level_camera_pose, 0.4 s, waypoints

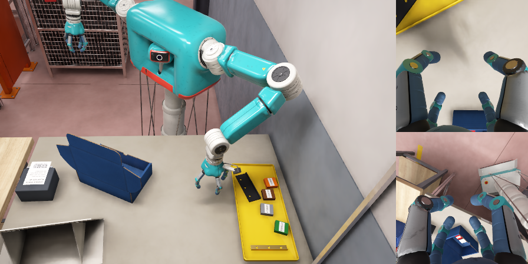R -520 733 1274, -9 99 -9, 97 7 -25, 39, tips 0 -26 123, 27 0 123, 0 26 123, -26 0 123. L 112 920 678, 1 100 -1, 41 -2 -91, 88, tips 0 50 123, 50 0 123, 0 -50 123, -51 0 123. Base. Camera 1061, 5 70 72, 100 -7 0
R370683569491599491597507475039t500500500i500500500m500500500r500500500 L528730420501600499541498409088t500500500i500500500m500500500r500500500 B500500500

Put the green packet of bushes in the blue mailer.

Ri499500500 L561730405493600502545505411088m500499500
